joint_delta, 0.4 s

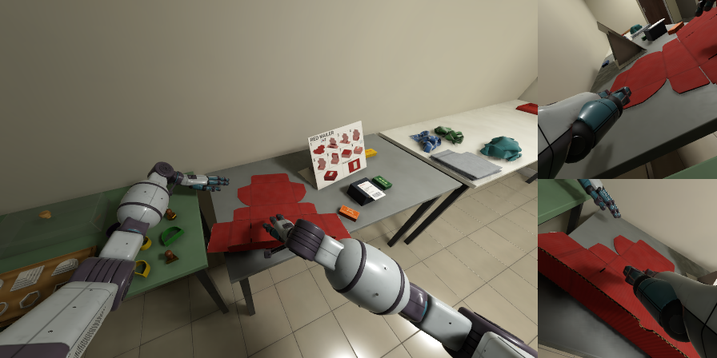R joints 36 36 -52 129 14 -87 50, 494 -53 860, -5 -1 -100, 98 20 -5, 35, tips 72 128 92, 38 177 120, 6 190 126. L joints 51 26 -12 58 72 -75 -71, 811 328 807, 8 -15 -99, -48 86 -17, 36, tips 72 -128 92, 38 -178 119, 6 -190 126. Torso joints 532. Base. Head 0 42. Camera 157 0 1515, 74 0 -67, 0 -100 0

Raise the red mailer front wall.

R472503490471471547501499t500501500i500501500m500500500 L488501503499504503485499t500499500i500501501m500500500 B500500500
